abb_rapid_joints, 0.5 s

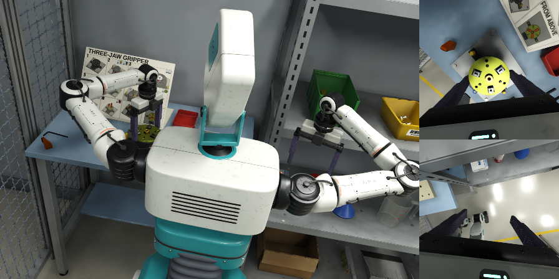R joints 107 72 -83 121 -73 107 -109, 349 -320 182, 0 0 -100, -34 -94 0, 128. L joints 105 52 -104 90 -81 88 -82, 502 311 90, 0 0 -100, 88 -48 0, 118. Torso joints 345. Base. Camera -704 -26 969, 81 5 -58, 15 -98 12
T_ROB_R: MoveAbsJ [107.3,72.2,-82.9,120.7,-72.7,107.5,-108.9], vmax, fine, tool0;
T_ROB_R: g_MoveTo 128.0;
T_ROB_L: MoveAbsJ [104.6,52.3,-103.7,90.3,-81.2,87.7,-81.7], vmax, fine, tool0;
T_ROB_L: g_MoveTo 117.8;
Set_torso [345.1];
Set_base [0.0,0.0,0.0];

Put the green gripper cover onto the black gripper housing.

T_ROB_L: g_MoveTo 128.0;
